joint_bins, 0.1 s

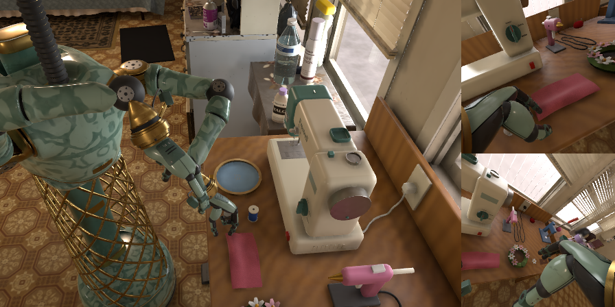R joints 143 6 60 75 114 69 -120, 455 -11 314, 0 0 -100, 100 0 0, 81, tips 13 -10 103, 18 89 104, 3 90 105. L joints 91 32 62 109 45 72 -26, 447 109 27, 21 -38 -90, -63 -76 17, 14, tips 13 -21 104, 13 -59 105, 5 -36 62. Torso joints 611. Camera 767 -274 808, -44 56 -70, 77 64 2

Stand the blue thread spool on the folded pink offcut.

128 128 128 128 128 128 128 255 128 128 128 128 128 128 128 128 128 135 130 131 132 135 131 124 45 128 128 128 128 128 128 128 128 128 128
